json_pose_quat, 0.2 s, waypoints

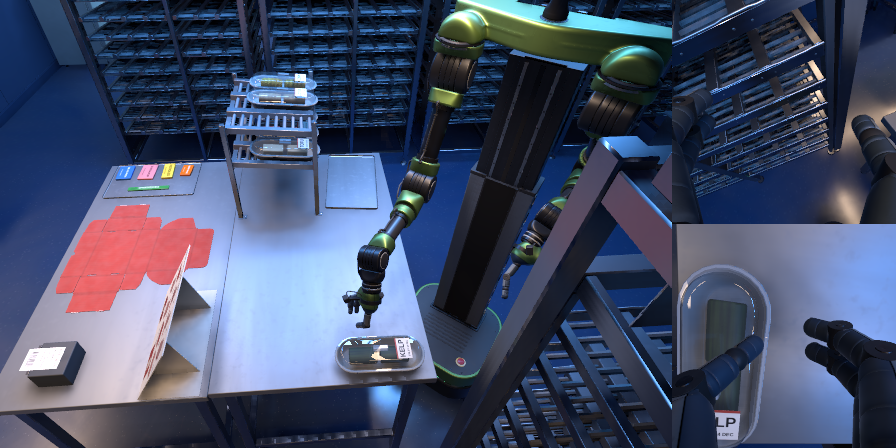R 639 -173 144, 13 -25 -96, -61 -79 13, 34, tips 0 -26 145, 12 24 147, -12 25 146. L 381 248 324, 73 46 -51, 32 -88 -34, 116, tips 0 68 146, 12 -66 147, -12 -66 147. Base. Camera 1288 217 1289, -58 -42 -69, -59 81 0
{"right": {"position": [0.639, -0.173, 0.144], "rotation": [0.102, 0.939, -0.311, 0.101], "gripper": 0.034, "thumb": [0.000, -0.026, 0.145], "index": [0.012, 0.024, 0.147], "middle": [-0.012, 0.025, 0.146]}, "left": {"position": [0.381, 0.248, 0.324], "rotation": [0.231, -0.865, -0.066, -0.440], "gripper": 0.116, "thumb": [0.000, 0.068, 0.146], "index": [0.012, -0.066, 0.147], "middle": [-0.012, -0.066, 0.147]}, "base": [0.000, 0.000, 0.000]}

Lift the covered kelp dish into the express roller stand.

{"right": {"position": [0.650, -0.093, 0.134], "rotation": [0.090, 0.907, -0.406, 0.074], "index": [0.012, 0.025, 0.146]}, "left": {"thumb": [0.000, 0.067, 0.146], "index": [0.012, -0.066, 0.146]}}
